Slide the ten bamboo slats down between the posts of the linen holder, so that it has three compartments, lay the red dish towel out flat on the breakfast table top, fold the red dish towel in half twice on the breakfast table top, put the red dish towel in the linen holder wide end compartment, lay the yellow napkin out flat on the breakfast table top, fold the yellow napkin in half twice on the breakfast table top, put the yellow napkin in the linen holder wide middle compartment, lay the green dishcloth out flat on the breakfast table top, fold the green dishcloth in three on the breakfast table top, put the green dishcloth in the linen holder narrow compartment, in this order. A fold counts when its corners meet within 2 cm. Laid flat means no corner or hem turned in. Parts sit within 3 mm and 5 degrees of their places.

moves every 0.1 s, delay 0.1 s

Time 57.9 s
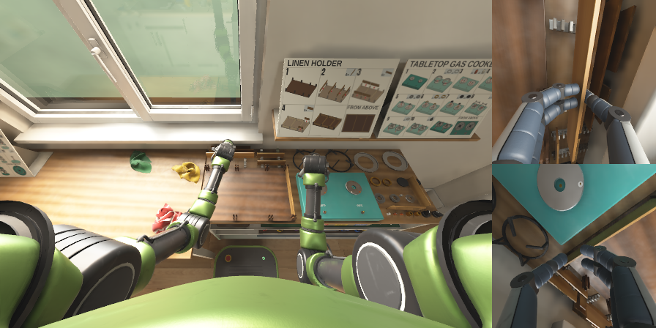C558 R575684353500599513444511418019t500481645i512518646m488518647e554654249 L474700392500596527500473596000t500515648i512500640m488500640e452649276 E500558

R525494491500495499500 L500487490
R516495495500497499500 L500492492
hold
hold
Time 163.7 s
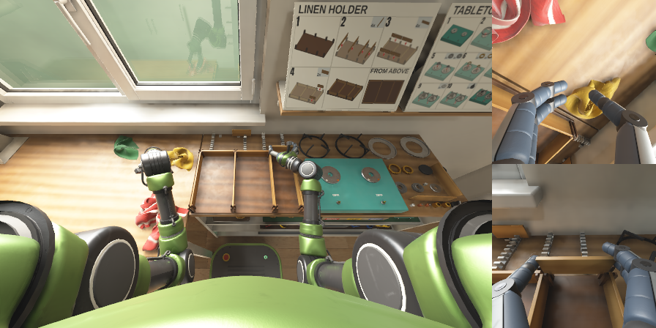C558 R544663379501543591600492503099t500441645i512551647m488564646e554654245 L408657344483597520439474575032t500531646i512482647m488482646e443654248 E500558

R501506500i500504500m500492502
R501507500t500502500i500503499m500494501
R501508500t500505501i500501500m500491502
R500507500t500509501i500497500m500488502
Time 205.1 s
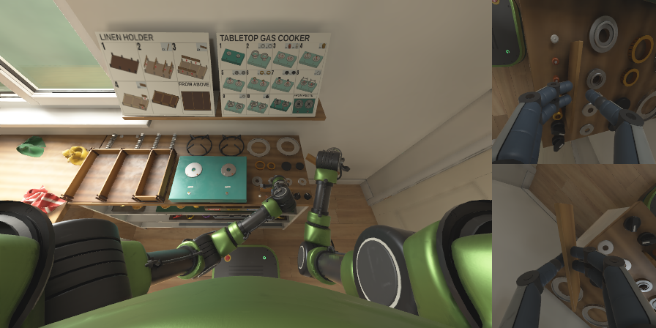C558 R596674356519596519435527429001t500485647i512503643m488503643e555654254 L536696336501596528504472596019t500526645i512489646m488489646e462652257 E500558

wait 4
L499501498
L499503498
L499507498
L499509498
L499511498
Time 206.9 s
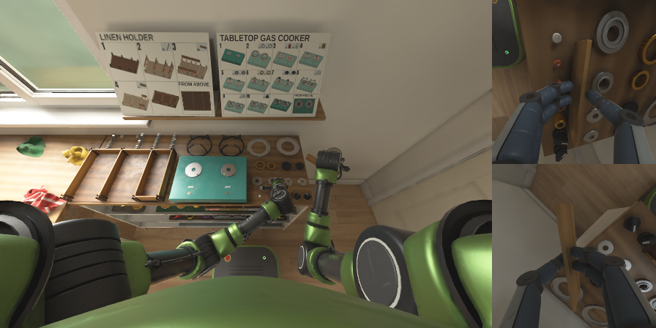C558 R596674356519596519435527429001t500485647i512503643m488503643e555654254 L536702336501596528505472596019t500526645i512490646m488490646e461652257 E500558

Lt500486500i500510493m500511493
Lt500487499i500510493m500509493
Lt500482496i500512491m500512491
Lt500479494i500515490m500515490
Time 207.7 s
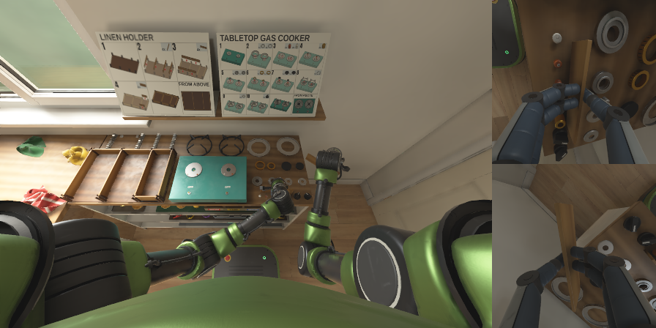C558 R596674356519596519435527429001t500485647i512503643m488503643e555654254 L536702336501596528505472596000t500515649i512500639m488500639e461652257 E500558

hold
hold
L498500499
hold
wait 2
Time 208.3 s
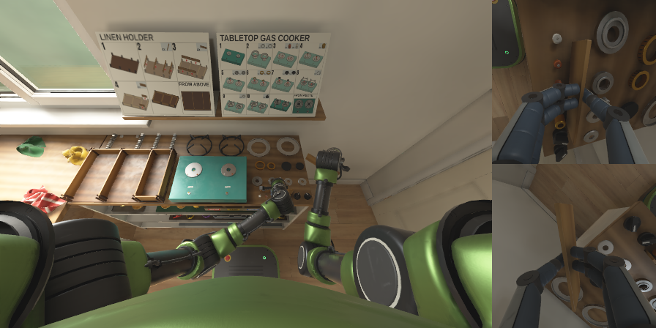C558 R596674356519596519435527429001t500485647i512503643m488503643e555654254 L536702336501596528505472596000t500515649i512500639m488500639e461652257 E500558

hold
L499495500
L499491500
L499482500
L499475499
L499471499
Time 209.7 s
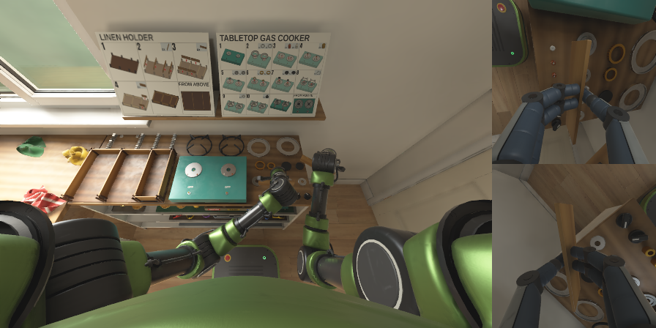C558 R588674355517596520441527423001t500485647i512503643m488503643e554654250 L530677337501596528505472596000t500515648i512500639m488500639e460652257 E500558

R446500492500483501500 L444494506
R445499491500483501500 L445496505501498501500
R445499490500483501500 L446497505
R446499490500483501500 L446497506501499501500
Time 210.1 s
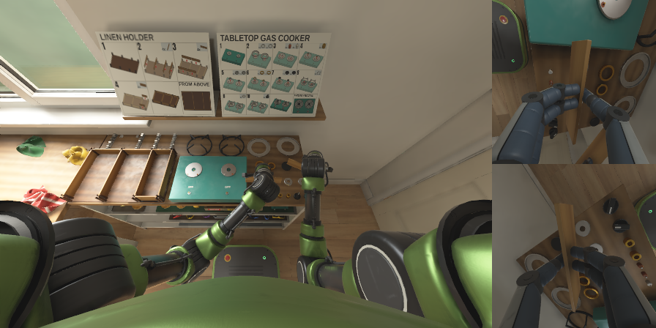C558 R572674353513596523456526414001t500485647i512503643m488503643e554654244 L514674339501596528503472596000t500515648i512500639m488500639e452654252 E500558

R447500491500483501500 L445497506501498501500
R446499491500482501500 L445496506
R445499490499482501500 L445496505501498500500
R446498489499483501500 L446497505
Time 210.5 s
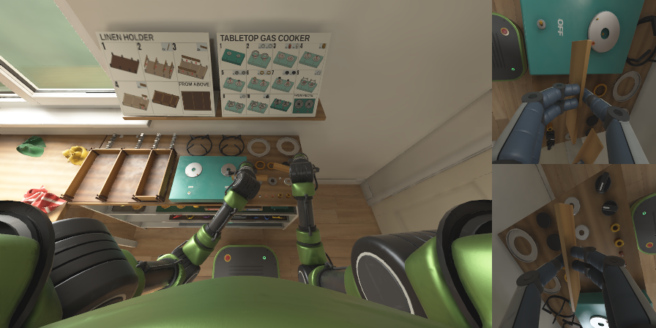C558 R555674350508597525472526408001t500485647i512503643m488503643e554654239 L497673341500596529502471596000t500515648i512500639m488500639e444654246 E500558

R448498489500483502500 L445499506501498500500
R452498490500485502500 L445501507
R458498492500486502500 L446501508501498501500
R467499493500489501500 L453500507
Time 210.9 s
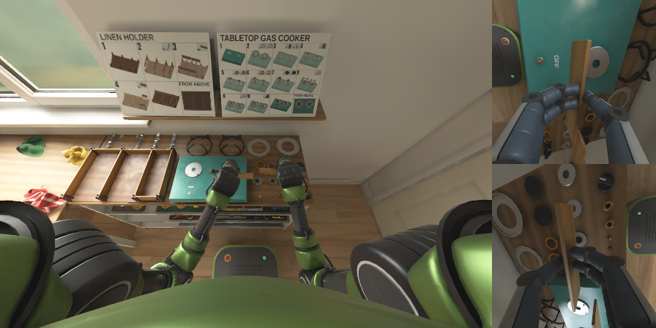C558 R539674347502597525490525404001t500485647i512503643m488503643e556654238 L480673343500596529500471596000t500515648i512500639m488500639e440654240 E500558

R476499495500492501500 L462498505
R485500496 L476498502
L487498500
R498499499500499500500
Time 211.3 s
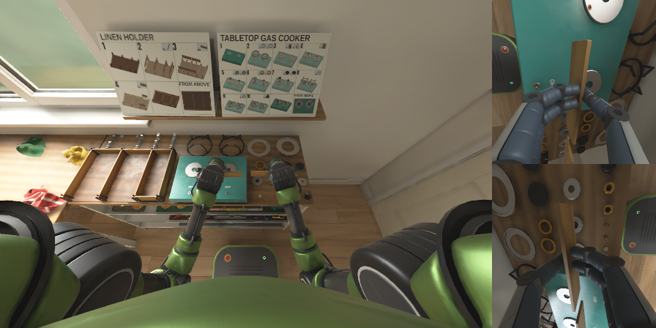C558 R529674346499597525499525403001t500485647i512503643m488503643e557654238 L466673345499596529499470596000t500515648i512500639m488500639e440654236 E500558

R500499499
hold
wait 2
L500500499501500500500
R501500499 L501500499
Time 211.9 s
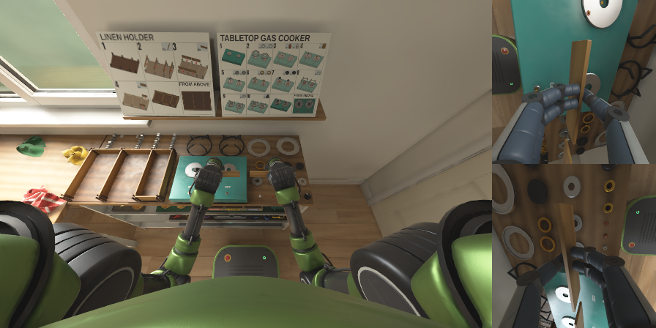C558 R529674346499597525500525403001t500485647i512503643m488503643e556654238 L465673345499595530499470595000t500515648i512500639m488500639e440654235 E500558

hold
hold
hold
hold
B500503500
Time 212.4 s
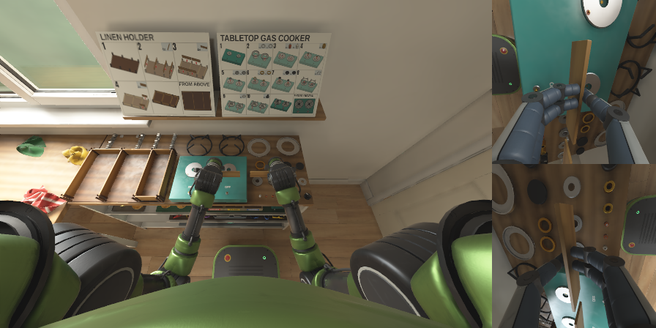C558 R529674346499597525500525403001t500485647i512503643m488503643e556654238 L465673345499595530499470595000t500515648i512500639m488500639e440654235 E500558

B499508500
B498515500
L498499499 B497521500
B497527500
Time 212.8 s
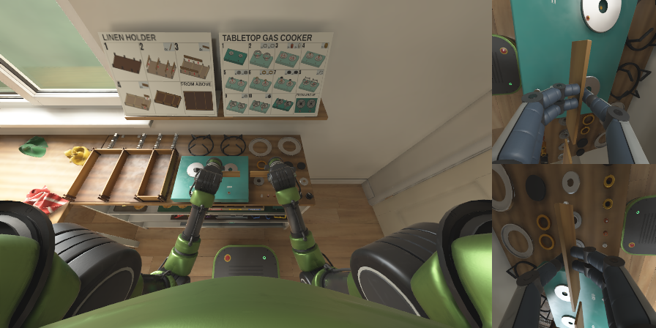C558 R528674345499597525500525403001t500485647i512503643m488503643e556654238 L465673345498595530499470595000t500515648i512500639m488500639e440654235 E500558

B496533500
B496539499
B495544499
B495548500
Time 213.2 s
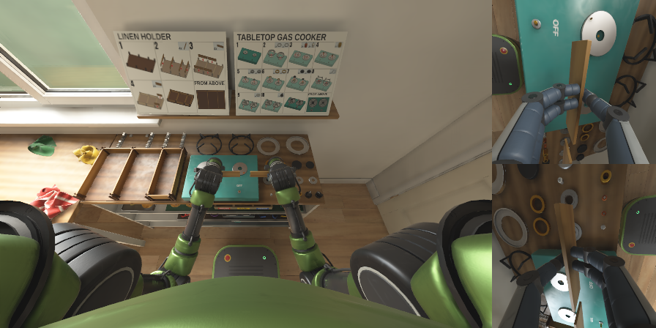C558 R529674346499597525500525403001t500485647i512503643m488503643e558654238 L465673346498595530499470595000t500515648i512500639m488500639e441654235 E500558

B494553500
B493558500
B492562499
B492565499
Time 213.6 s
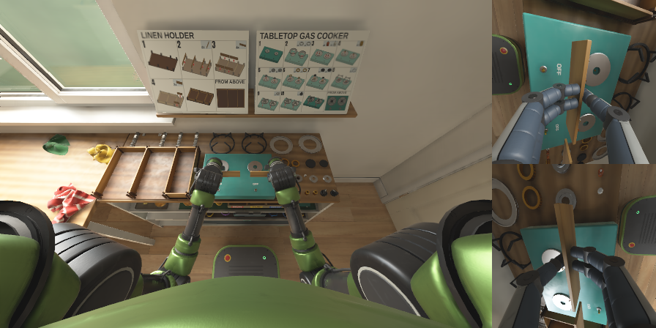C558 R529674345499597525500525403001t500485647i512503643m488503643e559654238 L465673345498595530499470595000t500515648i512500639m488500639e442654235 E500558

B492568499
B492571500
B492573500
B491575500
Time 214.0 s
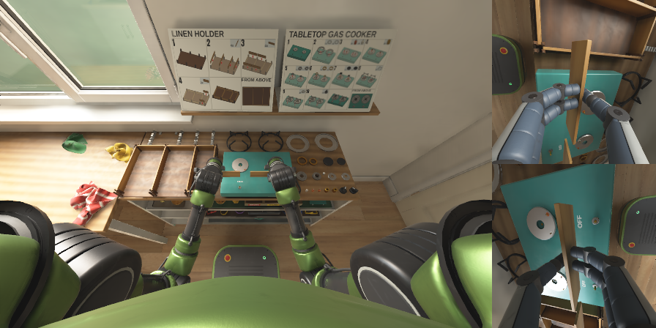C558 R529674346499597525500525403001t500485647i512503643m488503643e560654238 L465673346498595530499470595000t500515648i512500639m488500639e443654235 E500558

B491576499
B491576499
B491576499
B491576500
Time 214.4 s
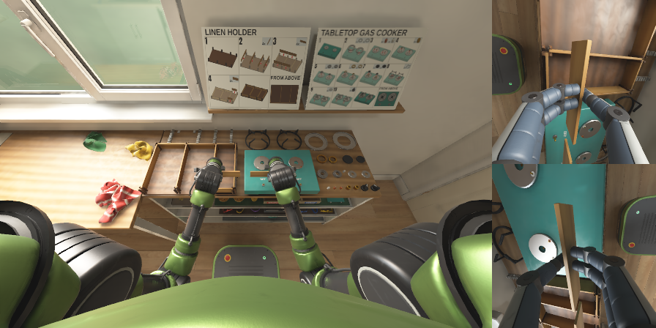C558 R529674346499597525500525403001t500485647i512503643m488503643e561654239 L466673346499595530499470595000t500515648i512500639m488500639e444654235 E500558

B491575500
B492573500
B492571499
B492569499
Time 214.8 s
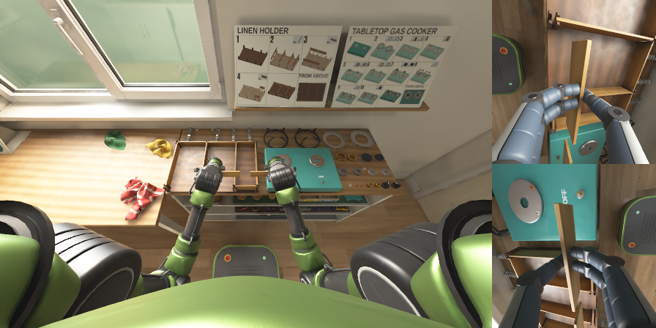C558 R529674346499597525500525403001t500485647i512503643m488503643e561654239 L466673346499595530499470595000t500515648i512500639m488500639e444654235 E500558

B492566499
B493563500
B493559500
B494554500
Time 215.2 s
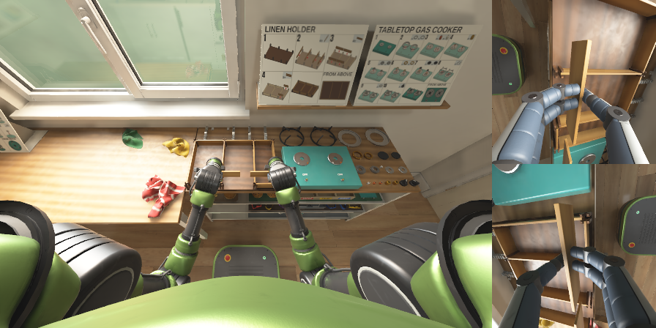C558 R529674346499597525500525403001t500485647i512503643m488503643e560654239 L466673346499595530499470595000t500515648i512500639m488500639e443654235 E500558

B494549499
B495545499
B495540500
B496534500
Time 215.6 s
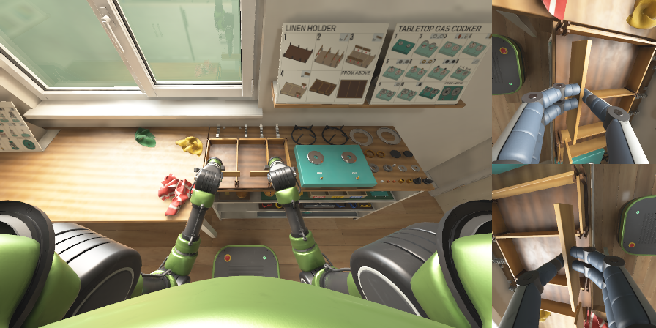C558 R529674346499597525500525403001t500485647i512503643m488503643e559654238 L466673346499595530499470595000t500515648i512500639m488500639e442654235 E500558

B497528500
B498522500
B498516500
B498510500
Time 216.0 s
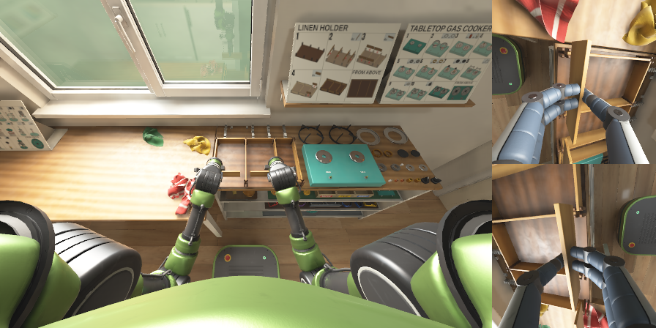C558 R529674346499597525500525403001t500485647i512503643m488503643e558654238 L466673346499595530499470595000t500515648i512500639m488500639e442654235 E500558

hold
hold
hold
hold
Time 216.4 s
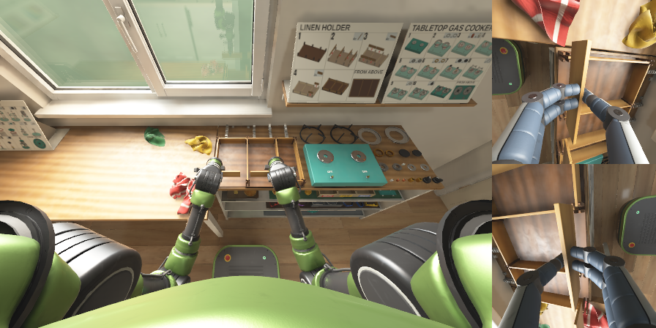C558 R529674346499597525500525403001t500485647i512503643m488503643e557654238 L466673346499595530499470595000t500515648i512500639m488500639e440654235 E500558

hold
hold
hold
R500499499
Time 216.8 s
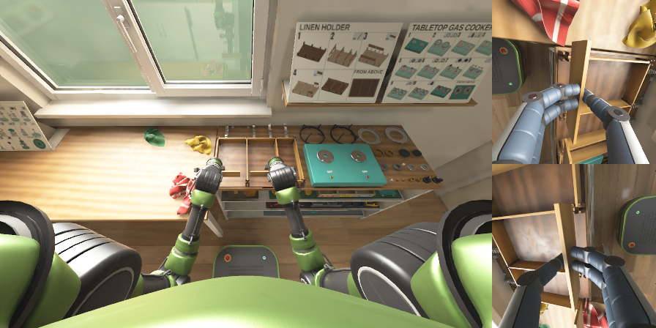C558 R529674346499597525500525403001t500485647i512503643m488503643e556654238 L465673346499595530499470595000t500515648i512500639m488500639e440654235 E500558

hold
hold
R499503500
R498507500
R497513501
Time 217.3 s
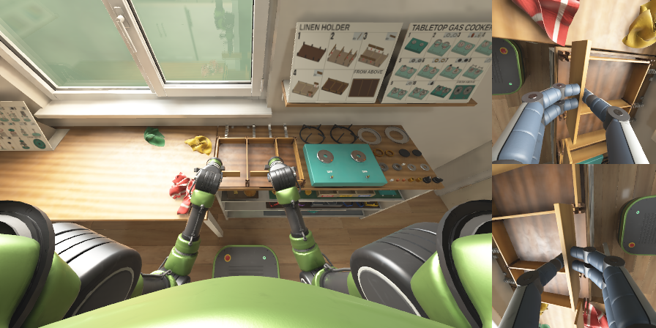C558 R529674346499597525500525403001t500485647i512503643m488503643e556654238 L465673346499595530499470595000t500515648i512500639m488500639e440654235 E500558

R496518501
R496522502
R496523501499500500500
R497521501
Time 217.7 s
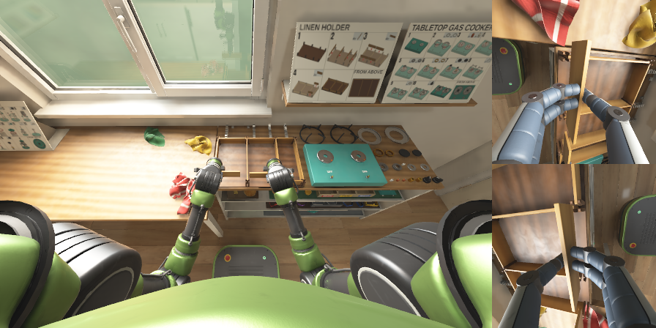C558 R528679346499597525500525403001t500485647i512503643m488503643e557654238 L465673346499595530499470595000t500515648i512500639m488500639e440654235 E500558

R498516500
R499510500
hold
hold
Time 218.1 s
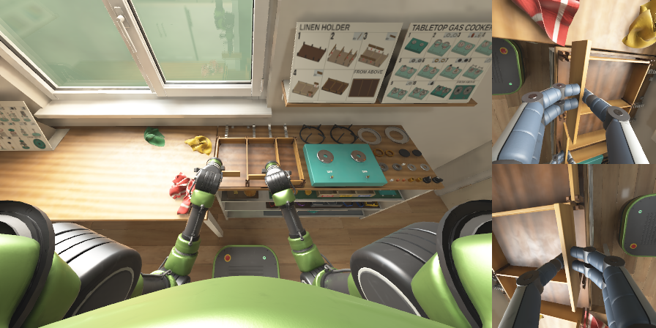C558 R527685347499597524500524403001t500485647i512503643m488503643e557654237 L465673346499595530499470595000t500515648i512500639m488500639e440654235 E500558

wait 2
R500500498
R500501497501499499500
R501502498
R501502499
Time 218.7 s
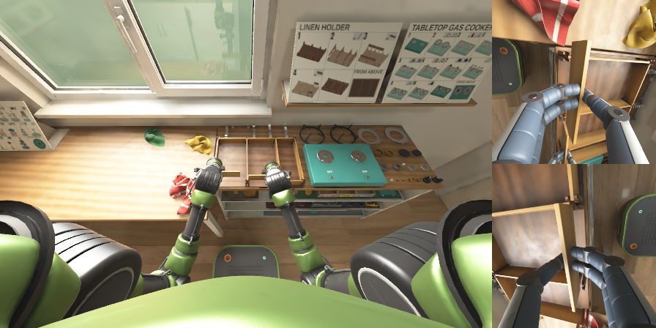C558 R527686347499597524500524403001t500485647i512503643m488503643e557654237 L465673346499595530499470595000t500515648i512500639m488500639e440654235 E500558

R501503499
R501505499
R501506499
R501507499
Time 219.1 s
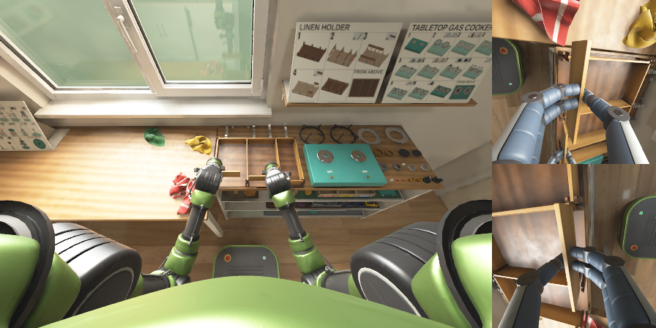C558 R527687347500597525501525403001t500485647i512503643m488503643e557654236 L465673346499595530499470595000t500515648i512500639m488500639e440654235 E500558

R500508500
R500508500
hold
R500503499
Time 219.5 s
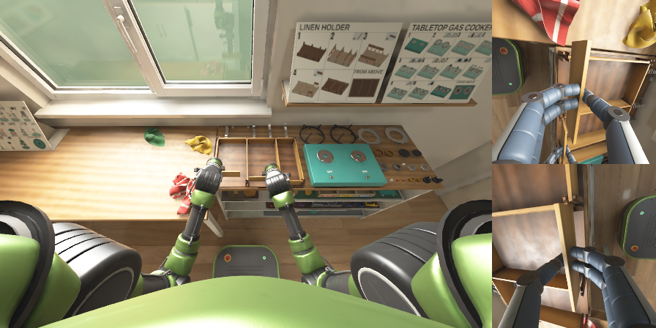C558 R528689347500597525501525403001t500485647i512503643m488503643e557654236 L465673346499595530499470595000t500515648i512500639m488500639e440654235 E500558

hold
hold
hold
R499502499 L502501499
R499505499 L505503499501500500500
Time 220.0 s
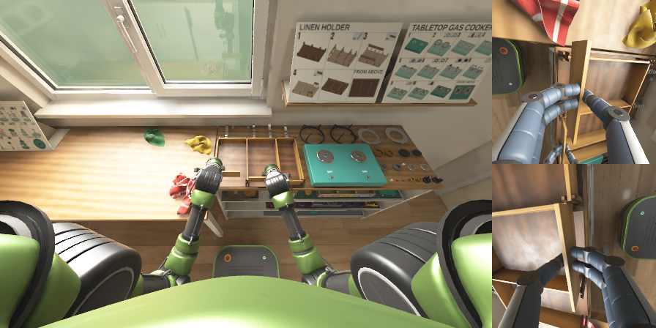C558 R528690347500597525501525403001t500485647i512503643m488503643e557654236 L465673346499595530499470595000t500515648i512500639m488500639e440654235 E500558

R498509499 L509506500
R498513499 L511508500502500500500
R499516499 L513510500502500500500
R499518499 L514511500503501500500
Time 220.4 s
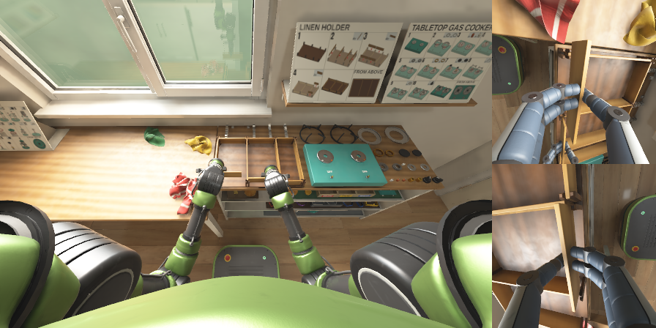C558 R527692347500597525501525403001t500485647i512503643m488503643e558654236 L467674346499595531499469595000t500515648i512500639m488500639e439654235 E500558

R499516498 L513512500
R499514498 L512513499502500499500
R500511499 L509515499
R500508499 L507516499501500499500
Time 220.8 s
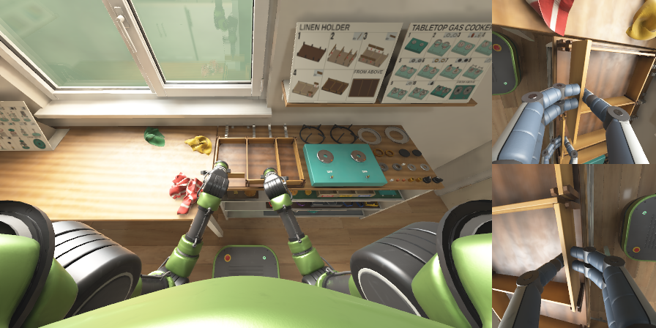C558 R527698347500597525501525403001t500485647i512503643m488503643e558654235 L472678346499594534500466594000t500515648i512500639m488500639e439654234 E500558

R500505500 L505515499
L503511499
L502507499501500500500
hold
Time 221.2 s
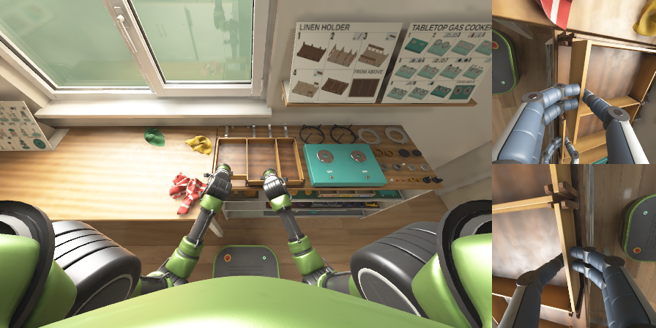C558 R527701347500597525501525403001t500485647i512503643m488503643e558654235 L474683346499594534499466594000t500515648i512500639m488500639e438654234 E500558

hold
hold
hold
R500499499 L499500498
R501498499 L498501498
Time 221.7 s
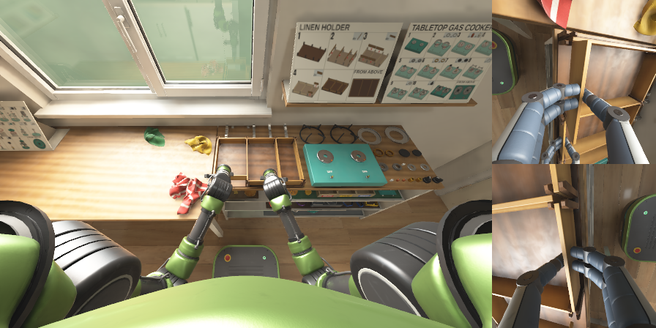C558 R527701347500597525501525403001t500485647i512503643m488503643e558654235 L474684346499594535499465594000t500515648i512500639m488500639e438654234 E500558

L497502498499500500500
R501498498 L498503499
L499504499
R501499499 L500505499
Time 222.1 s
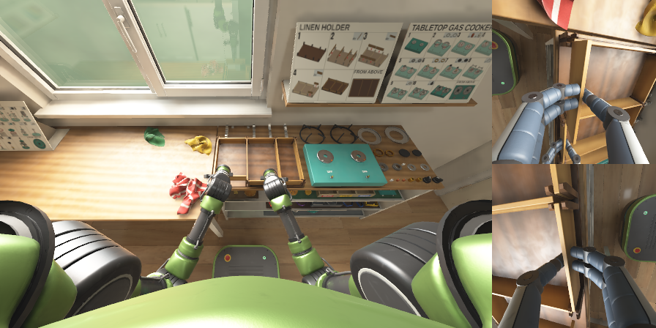C558 R527700347500597525501525403001t500485647i512503643m488503643e558654235 L473685346499594534499466594000t500515648i512500639m488500639e438654233 E500558

L500506499
L499507498
L499507498
L500506498
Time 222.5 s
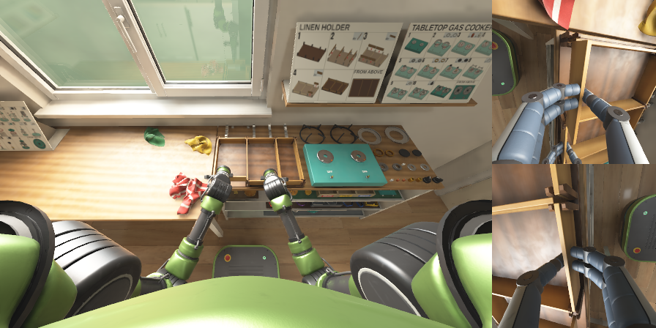C558 R527700347500597525501525403001t500485647i512503643m488503643e558654235 L473687346499594534499466594000t500515648i512500639m488500639e438653233 E500558

hold
L500502499
L500501499
hold
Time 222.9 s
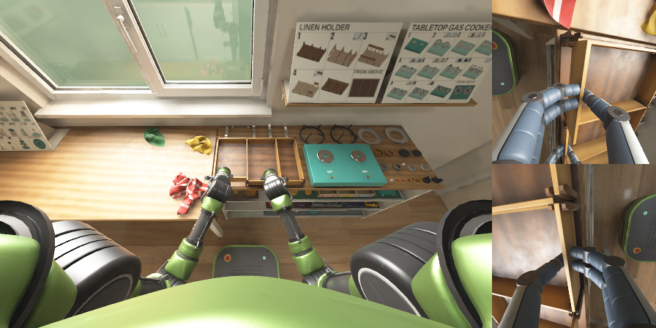C558 R527700347500597525501525403001t500485647i512503643m488503643e558654235 L473689346499594534499466594000t500515648i512500639m488500639e437653233 E500558

hold
hold
R500500499t500503499i500497499m500497499 L500502499
Rt500501500i500499500m500499500 L501506499
Rt500499500i500502500m500501500 L501510499
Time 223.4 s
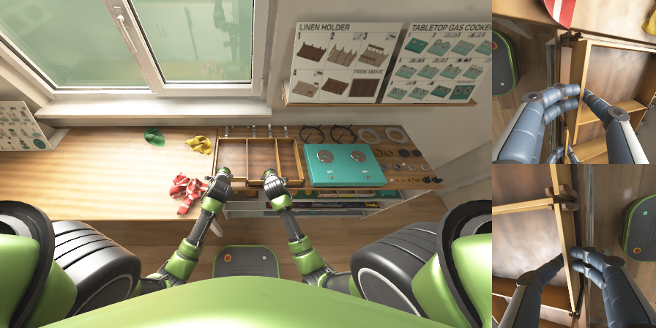C558 R527700347500597525501525403001t500485648i512503643m488503644e558654235 L473689346499594534499466594000t500515648i512500639m488500639e437653232 E500558

Rt500498500i500503500m500503500 L501514499
Rt500497499i500504500m500504500 L500516499
Rt500494499i500509501m500510501 L500517499
Rt500490498i500517502m500517502 L500516499
